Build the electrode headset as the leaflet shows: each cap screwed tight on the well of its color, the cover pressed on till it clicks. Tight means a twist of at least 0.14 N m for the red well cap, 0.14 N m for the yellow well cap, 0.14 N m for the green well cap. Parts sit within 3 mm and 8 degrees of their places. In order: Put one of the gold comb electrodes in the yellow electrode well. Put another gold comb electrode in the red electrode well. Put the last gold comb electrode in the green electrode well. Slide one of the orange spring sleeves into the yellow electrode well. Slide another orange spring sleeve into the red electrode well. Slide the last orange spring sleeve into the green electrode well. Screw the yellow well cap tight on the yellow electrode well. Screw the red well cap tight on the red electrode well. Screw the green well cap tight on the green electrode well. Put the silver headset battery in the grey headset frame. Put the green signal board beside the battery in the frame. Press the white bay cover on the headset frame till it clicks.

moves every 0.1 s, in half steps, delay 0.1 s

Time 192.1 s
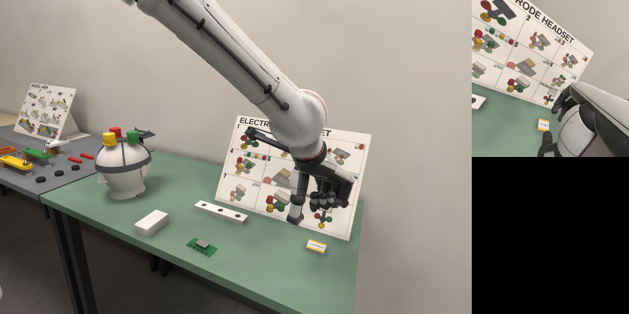C521 R544593380499600498568502573028t523532655i523600656m509562605r486557594l470556584e440470326

R537568499504466498500
R523566503504472498500
R512556501504482498500
R503538501502492499500
R497516499502498499500
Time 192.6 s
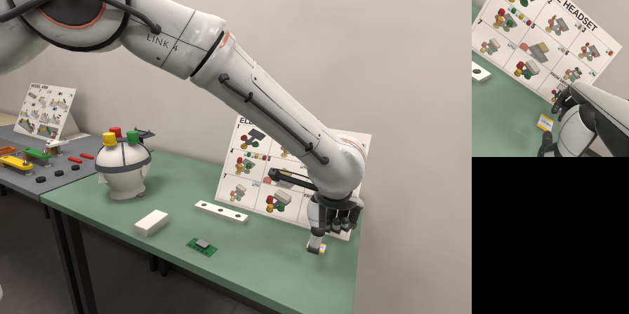C521 R551610381499600499547501588028t523532655i523600656m509562605r486557594l470556584e454491326

hold
hold
hold
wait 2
R496498502
hold
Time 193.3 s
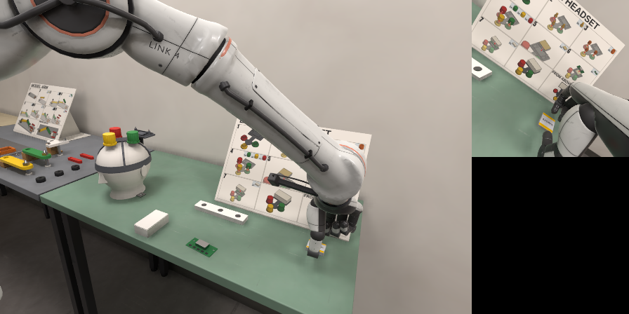C521 R551611381499600500547500588028t523532655i523600656m509562605r486557594l470556584e455493326

R496496502
hold
hold
R501506502
R504516505
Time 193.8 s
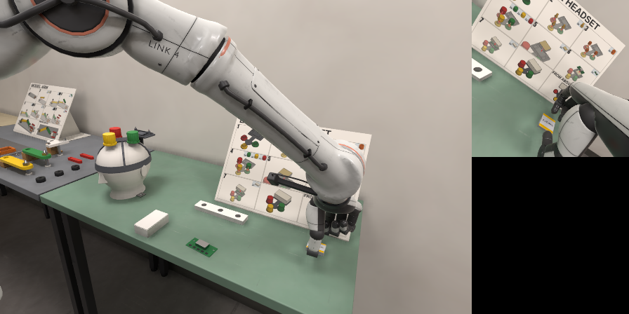C521 R551611381500600500547500588028t523532655i523600656m509562605r486557594l470556584e455493326

R503520503
R500518500t501505500i500497500
R499512498t501508500i500495500
R499506498t501507500
Ri500495500
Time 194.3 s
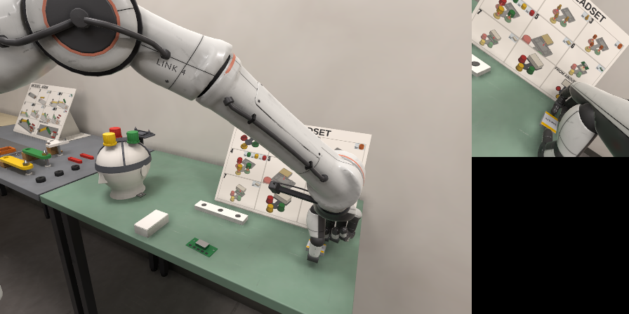C521 R552616382499600500547500588020t524538655i524597656m509562605r486557594l470556584e456497327

Ri501495500
Rt500501500i501495500
Rt499499499i500499499
Rt500503498i500496498m500500497r500501497l500500498
Rt501507497i501493497m500500495r500500496l501500496
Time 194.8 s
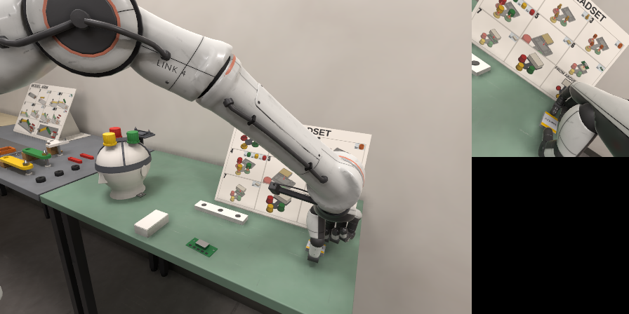C521 R552617382499600500547500588018t524538655i524593657m509562605r486557594l470556584e456497327

Ri501493497r500500496
Rt501509497i501492497m500500495r500500496l501501496
Rm500500496r500500496l501501496
Rm500500496r500501496
R496494500m500500496r500501496l500501497
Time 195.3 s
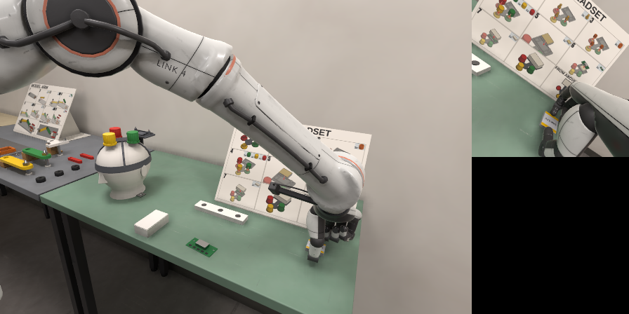C521 R552617382499600500547500588015t524540654i524592656m509562597r486557587l471557578e456497327

R493476503i501492497m500500496r500501496l500500497
R486454508m500500496r499501496l500501497
R464438523m500500496r499501496l500501497
R440436538
R428438548499498503500m500502498r500502498l499501498
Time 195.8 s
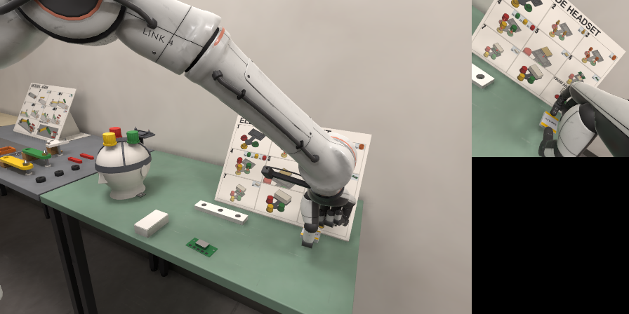C521 R547607385500600501547499588015t524540654i524592656m509562591r486559581l470558573e453490327

R422444551
R421450549498500505500
R419452550
R419454550
R418456551499500503500
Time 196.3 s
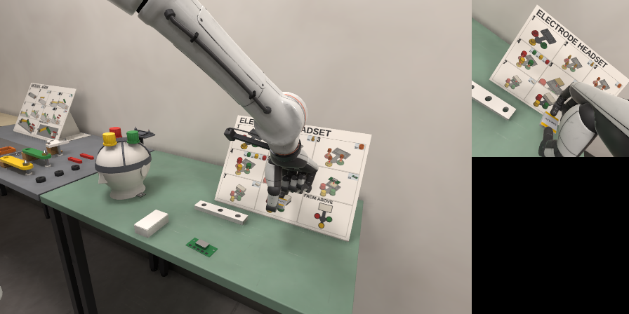C521 R526593399498600500547501588016t524540654i524592656m509564589r486560580l468559572e439471332

R416454552500500504500
R418456553
R418456551498498505500
R417458549
R417458549500500504500
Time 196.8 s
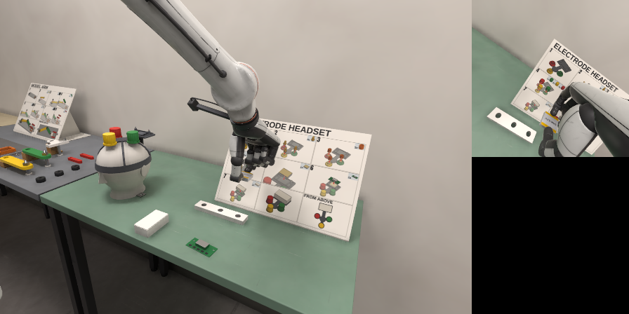C521 R503581414496600499547503588016t524540654i524592656m509564589r486560580l468559572e424459335

R415460550500500504500
R414462552
R416466552499500503500
R417468549500500504500
R417466549500500504500
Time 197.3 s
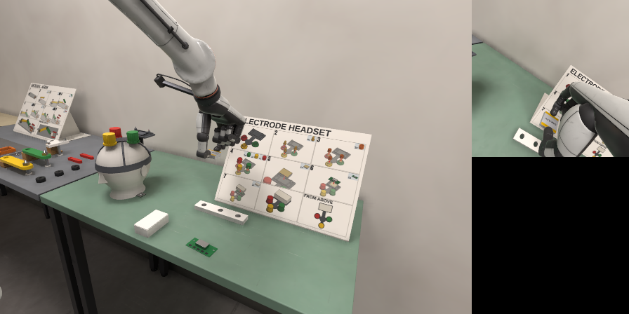C521 R480571428494600499548504588016t524540654i524592656m509564589r486560580l468559572e410452336

R417468549
R414468552500498504500
R413470555
R416470556500500504500
R417472555
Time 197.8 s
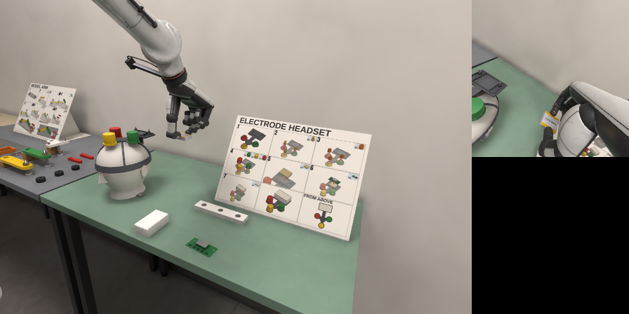C521 R456563442491600498547506588016t524540654i524592656m509564589r486560580l468559572e399448337

R416472556499500503500
R413476555500500504500
R413480555
R410486554
R411492556502500504500
